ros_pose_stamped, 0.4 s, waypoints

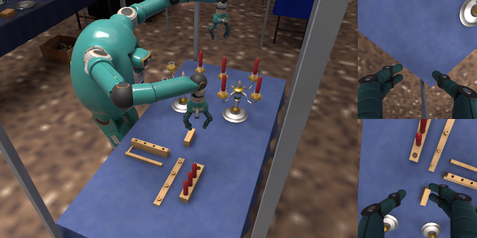R 474 -338 972, 1 -1 -100, -99 -11 -1, 46, tips 0 -32 145, 12 31 147, -12 31 146. L 532 393 1048, 0 0 -100, -92 -39 0, 60, tips 0 39 145, 12 -38 147, -12 -38 147. Base. Camera 550 -1329 1883, -12 74 -66, 99 14 -2
right_pose: {position: {x: 0.4743, y: -0.3381, z: 0.9720}, orientation: {x: -0.744, y: 0.668, z: -0.007, w: 0.000}}
right_gripper: {position: 0.0457}
right_thumb: {thumb_x: 0.0000, thumb_y: -0.0319, thumb_z: 0.1453}
right_index: {index_x: 0.0115, index_y: 0.0308, index_z: 0.1466}
right_middle: {middle_x: -0.0115, middle_y: 0.0310, middle_z: 0.1464}
left_pose: {position: {x: 0.5324, y: 0.3927, z: 1.0479}, orientation: {x: 0.835, y: -0.551, z: 0.001, w: 0.001}}
left_gripper: {position: 0.0599}
left_thumb: {thumb_x: 0.0000, thumb_y: 0.0392, thumb_z: 0.1452}
left_index: {index_x: 0.0115, index_y: -0.0378, index_z: 0.1466}
left_middle: {middle_x: -0.0115, middle_y: -0.0378, middle_z: 0.1467}
base: {forward: 0.0000, left: 0.0000, turn_left: 0.000}

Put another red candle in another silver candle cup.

right_pose: {position: {x: 0.4832, y: -0.4748, z: 0.9201}, orientation: {x: -0.712, y: 0.703, z: -0.001, w: -0.001}}
right_thumb: {thumb_x: 0.0000, thumb_y: -0.0317, thumb_z: 0.1453}
right_index: {index_x: 0.0115, index_y: 0.0310, index_z: 0.1466}
right_middle: {middle_x: -0.0115, middle_y: 0.0312, middle_z: 0.1463}
left_pose: {position: {x: 0.5324, y: 0.3926, z: 1.0482}, orientation: {x: 0.835, y: -0.551, z: 0.001, w: 0.001}}
left_gripper: {position: 0.0603}
left_thumb: {thumb_x: 0.0000, thumb_y: 0.0394, thumb_z: 0.1452}
left_index: {index_x: 0.0115, index_y: -0.0382, index_z: 0.1466}
left_middle: {middle_x: -0.0115, middle_y: -0.0382, middle_z: 0.1468}
base: {forward: -0.0001, left: -0.0002, turn_left: 0.000}
